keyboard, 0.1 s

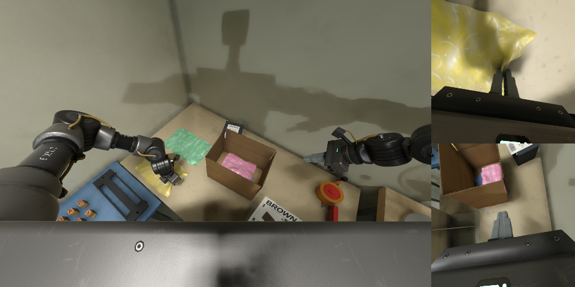R 364 506 267, -50 82 29, 50 0 86, 0. L -228 767 270, 0 100 0, 79 0 -62, 6. Base. Head 0 56. Camera 784, 0 83 56, 100 0 0

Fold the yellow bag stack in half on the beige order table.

L> d2 r2 s2
